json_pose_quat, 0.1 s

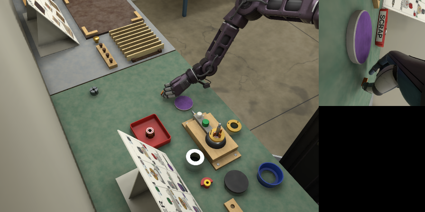R 475 -487 18, 46 -62 -63, 84 54 9, 11, tips 13 22 105, 13 56 105, 6 36 63, -9 34 55, -18 33 50. Base. Camera 873 152 861, -31 -54 -78, -87 50 0
{"arm": {"position": [0.475, -0.487, 0.018], "rotation": [0.392, 0.449, 0.785, -0.170], "gripper": 0.011, "thumb": [0.013, 0.022, 0.105], "index": [0.013, 0.056, 0.105], "middle": [0.006, 0.036, 0.063], "ring": [-0.009, 0.034, 0.055], "little": [-0.018, 0.033, 0.050]}, "base": [0.000, 0.000, 0.000]}

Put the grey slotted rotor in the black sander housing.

{"arm": {"position": [0.473, -0.484, 0.030], "rotation": [0.340, 0.460, 0.808, -0.141], "thumb": [0.012, 0.022, 0.105], "index": [0.012, 0.057, 0.106], "middle": [0.006, 0.036, 0.062], "ring": [-0.009, 0.034, 0.054]}}
